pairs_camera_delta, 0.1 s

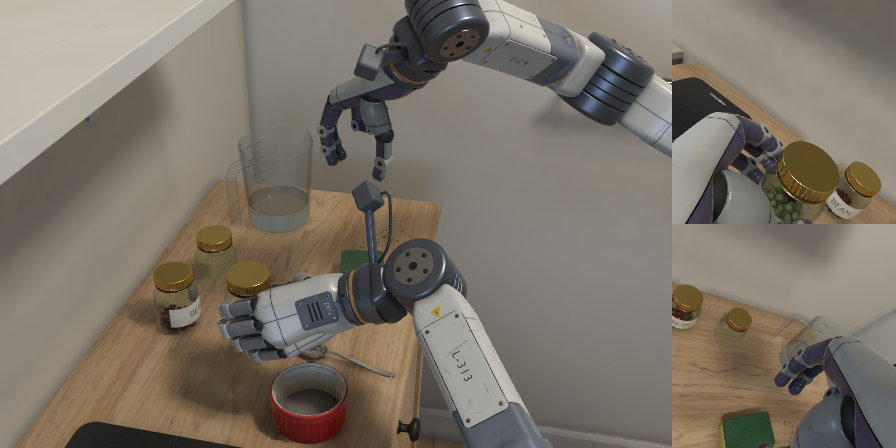R 27 -77 905, 1 85 53, -74 -35 57, 53, tips 16 14 125, 24 81 125, 6 83 125, -10 40 65, -21 39 59. L -97 92 869, -52 7 85, 80 -31 51, 51, tips 16 -14 125, 20 -81 125, 4 -80 125, -12 -75 121, -28 -75 109. Camera 656, 0 -85 -53

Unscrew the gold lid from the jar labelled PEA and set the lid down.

R: position x=-2 y=+33 z=-12 rotation rx=+0.0 ry=+7.8 rz=+4.9 grip=+6 thumb thumb_x=-1 thumb_y=-5 thumb_z=+0 index index_x=+0 index_y=+3 index_z=+0 middle middle_x=+1 middle_y=+2 middle_z=+1 ring ring_x=+0 ring_y=+0 ring_z=+1 little little_x=+0 little_y=+0 little_z=+1 | L: position x=+58 y=-2 z=+14 rotation rx=-0.2 ry=-5.0 rz=-3.2 grip=-15 thumb thumb_x=+3 thumb_y=-44 thumb_z=-15 index index_x=+0 index_y=+27 index_z=-6 middle middle_x=+1 middle_y=+16 middle_z=-4 ring ring_x=+0 ring_y=+5 ring_z=-1 little little_x=+0 little_y=+0 little_z=+0
